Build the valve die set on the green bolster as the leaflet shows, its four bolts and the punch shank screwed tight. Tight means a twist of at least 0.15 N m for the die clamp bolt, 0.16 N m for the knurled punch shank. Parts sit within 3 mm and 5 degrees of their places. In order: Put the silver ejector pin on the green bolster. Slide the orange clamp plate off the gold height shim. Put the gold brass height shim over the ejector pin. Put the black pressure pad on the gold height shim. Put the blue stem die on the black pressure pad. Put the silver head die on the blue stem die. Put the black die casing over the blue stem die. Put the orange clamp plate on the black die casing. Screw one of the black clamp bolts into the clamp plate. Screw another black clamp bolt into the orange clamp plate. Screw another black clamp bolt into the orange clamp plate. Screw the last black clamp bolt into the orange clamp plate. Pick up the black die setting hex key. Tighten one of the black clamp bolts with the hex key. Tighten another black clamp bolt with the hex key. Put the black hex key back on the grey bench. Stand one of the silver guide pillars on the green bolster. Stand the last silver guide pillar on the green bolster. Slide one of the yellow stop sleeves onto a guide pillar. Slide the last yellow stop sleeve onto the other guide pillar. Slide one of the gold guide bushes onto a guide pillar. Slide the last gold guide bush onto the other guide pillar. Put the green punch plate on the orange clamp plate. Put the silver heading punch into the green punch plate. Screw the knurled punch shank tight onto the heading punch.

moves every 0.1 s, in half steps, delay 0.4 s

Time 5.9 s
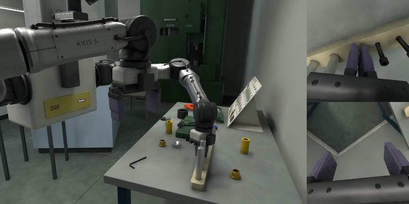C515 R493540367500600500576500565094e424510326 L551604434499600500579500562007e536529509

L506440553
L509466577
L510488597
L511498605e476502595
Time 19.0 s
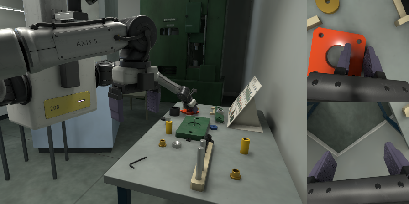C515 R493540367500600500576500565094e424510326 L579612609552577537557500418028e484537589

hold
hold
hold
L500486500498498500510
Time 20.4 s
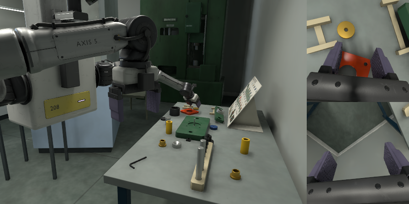C515 R493540367500600500576500565094e424510326 L585604625548570553574500433058e492537585

hold
hold
hold
L502516500500502500500
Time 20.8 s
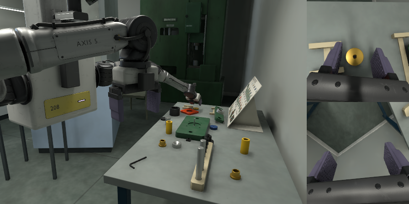C515 R493540367500600500576500565094e424510326 L588605638543564563583499444058e501541578

L502532498500506498500
L500536498500508498500
L498530500500506500500
L500518500
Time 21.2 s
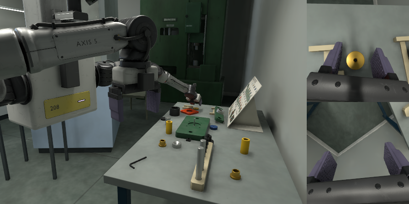C515 R493540367500600500576500565094e424510326 L589606639543563565583500445058e503542576

hold
hold
L500500500
L500500500500500500460
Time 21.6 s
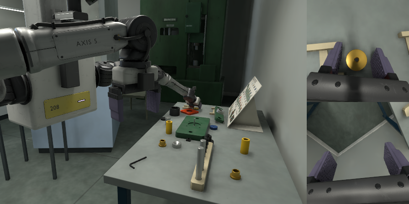C515 R493540367500600500576500565094e424510326 L589613638546563563581500441058e505546574

L500500500500500500460
L500500500500500500460
L500500500
hold
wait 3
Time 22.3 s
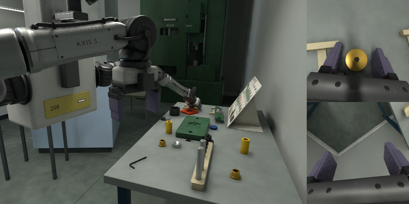C515 R493540367500600500576500565094e424510326 L589613639546563563581500441058e505546574

hold
L500500500500500500460
L500500500500500500490
L500500500500500500490
L500498500500500500490
L500482500
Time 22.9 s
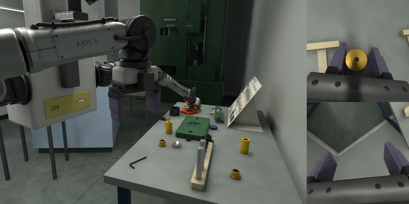C515 R493540367500600500576500565094e424510326 L589613638546563563581500441044e505546574

L498464498500502500500
L495448482500504500500
L491442457500508500500
L487446429500512500500
L482456407500514500500
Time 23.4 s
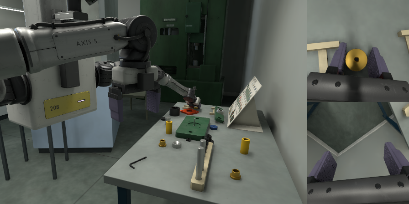C515 R493540367500600500576500565094e424510326 L589611638546563563581500441044e505545574

L481466394500516500500
L479474390500518500500
L479482390498520500500e457496519
L477488388498522500500e467500514
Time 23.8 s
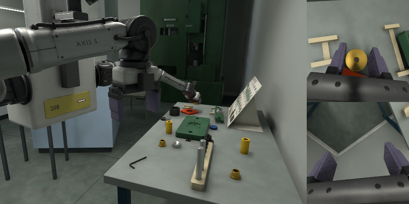C515 R493540367500600500576500565094e424510326 L587599627550563560577500436044e492537584

L478492386500522500500e473500510
L478494386500522500500e485498507
L479496388498522500500e492500503
L478498386498522502500
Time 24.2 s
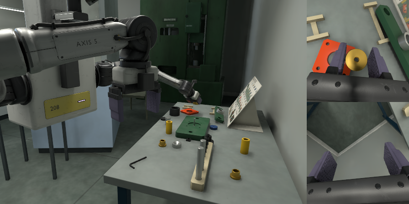C515 R493540367500600500576500565094e424510326 L581594601559563551566500425044e479535591

L478500386500522502500
L478502386500520502500
L478502386500520500500
L478502386500518500500e527506486
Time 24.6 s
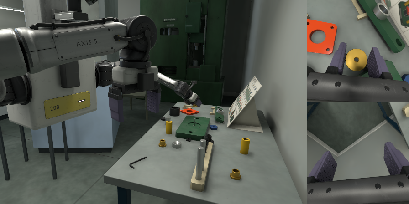C515 R493540367500600500576500565094e424510326 L576592578566563541553499415044e477535592

L477504390500516500500e535508482
L479506396500514502500e542506479
L482512417500510502500e540506479
L488516443498506500500
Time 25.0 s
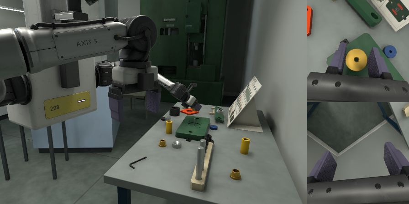C515 R493540367500600500576500565094e424510326 L571592554571563532541500409044e481535590

L494510472
hold
L500500500
hold
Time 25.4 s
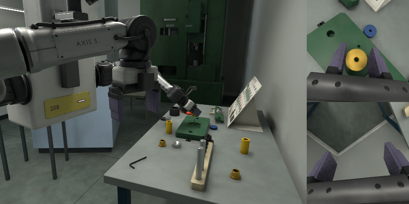C515 R493540367500600500576500565094e424510326 L568594537573563526534500406044e488536587

hold
L500502500
L498504500
L498506500
L500508500
L500508500
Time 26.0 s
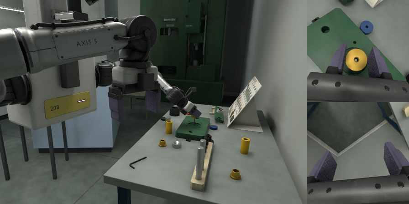C515 R493540367500600500576500565094e424510326 L567594535573563525533499406044e490536586

L500508500
L500508500
L500508500
hold
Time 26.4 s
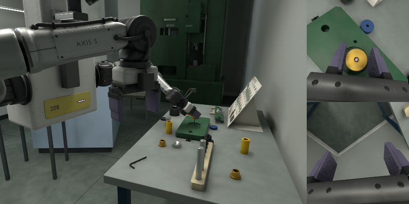C515 R493540367500600500576500565094e424510326 L567596535573563525533499406044e490536586

hold
hold
L500512500
L500526500
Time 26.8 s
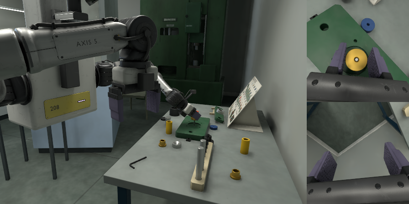C515 R493540367500600500576500565094e424510326 L567598535573563525533499406044e491537585

L500534500
L500534500
L500528500
L500522500
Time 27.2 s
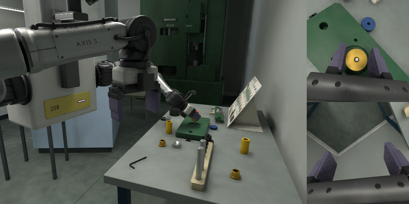C515 R493540367500600500576500565094e424510326 L567601535573563525533499406044e492537585

hold
L500504500
hold
hold
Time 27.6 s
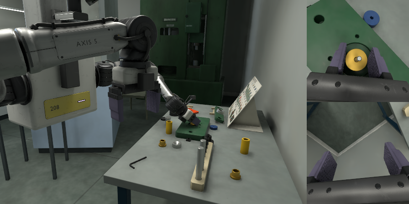C515 R493540367500600500576500565094e424510326 L567607535573563525533499406044e494538583

L500500500
hold
hold
hold
L500500500500500500510
L500500500500500500505
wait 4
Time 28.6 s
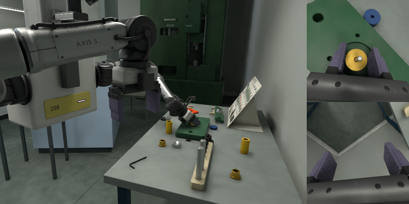C515 R493540367500600500576500565094e424510326 L567607535573563526533499406044e495538583

hold
hold
hold
hold
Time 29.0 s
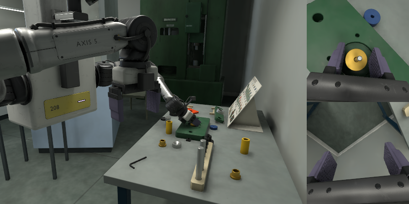C515 R493540367500600500576500565094e424510326 L567607535573563525533499406049e495538583

L500474500
L500450500
L496438506500500502500
L489444511497500508500
L468456532495500518500
L448470551490500525500
L438486562490500531500e413490540
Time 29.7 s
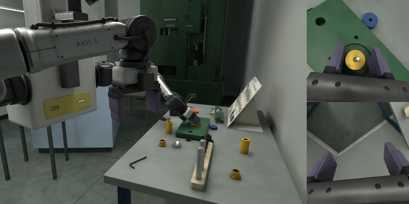C515 R493540367500600500576500565094e424510326 L567600535573563525533499406049e491536585

L438496562488500533500
L442500556486500535500
L442502552487500537500
L442504552487500537500e447486512
